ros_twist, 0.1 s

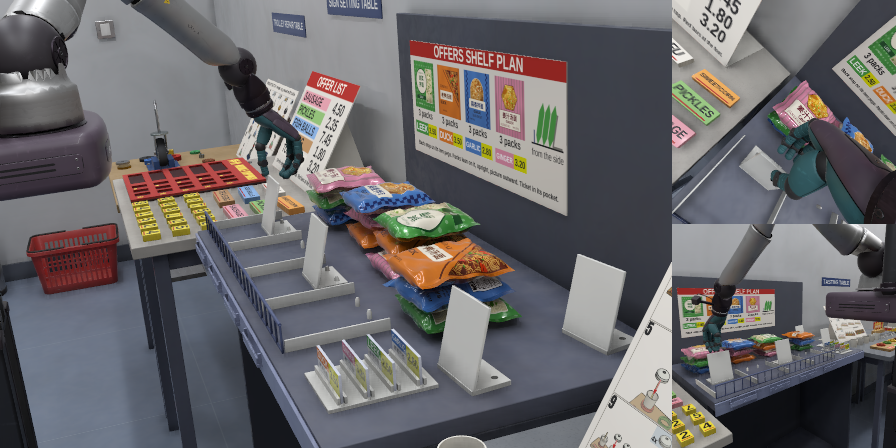R 493 383 129, -24 -1 -97, 96 13 -24, 25, tips 16 27 124, 21 68 125, 3 66 125, -13 65 121, -28 67 110. Base. Camera 124 -1280 527, 27 92 -30, 95 -31 -8

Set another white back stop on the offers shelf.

twist: {linear: {x: 0.009, y: 0.003, z: 0.027}, angular: {x: 0.00, y: 0.00, z: 0.00}}
gripper: {position: 0.031}
thumb: {thumb_x: -0.001, thumb_y: 0.011, thumb_z: 0.002}
index: {index_x: 0.000, index_y: 0.000, index_z: 0.000}
middle: {middle_x: 0.000, middle_y: 0.000, middle_z: 0.000}
ring: {ring_x: -0.001, ring_y: 0.014, ring_z: 0.001}
little: {little_x: 0.000, little_y: 0.000, little_z: 0.000}
cmd_vel: {linear: {x: 0.000, y: 0.000}, angular: {z: 0.00}}
